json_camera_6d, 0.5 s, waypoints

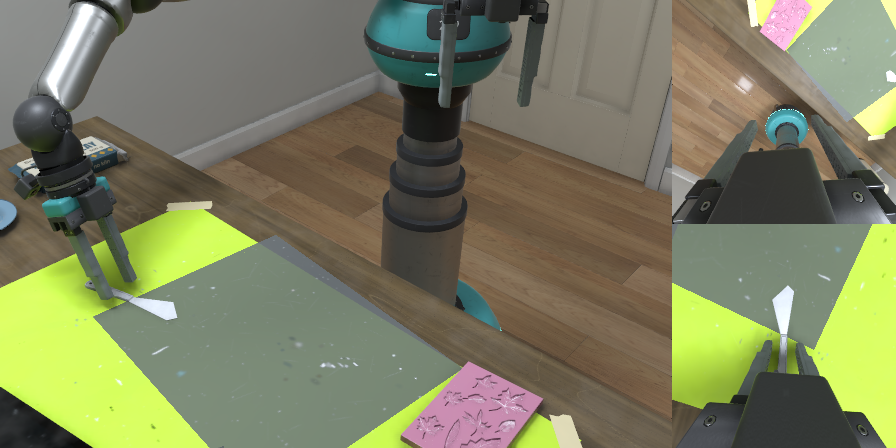R -297 78 1012, 29 89 36, -49 46 -74, 34. L 171 -148 862, 0 84 55, -100 2 -3, 80. Camera 643, 0 -84 -55
{"right": {"position": [-0.297, 0.078, 1.012], "rotation": [0.822, -0.044, -0.568, -0.488, 0.459, -0.743], "gripper": 0.034}, "left": {"position": [0.171, -0.148, 0.862], "rotation": [0.037, 0.546, -0.837, -0.999, 0.017, -0.033], "gripper": 0.080}}

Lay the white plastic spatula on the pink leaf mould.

{"right": {"position": [-0.297, 0.089, 1.019], "rotation": [0.817, -0.039, -0.576, -0.500, 0.450, -0.740], "gripper": 0.034}, "left": {"position": [0.171, -0.148, 0.862], "rotation": [0.037, 0.546, -0.837, -0.999, 0.017, -0.033], "gripper": 0.080}}
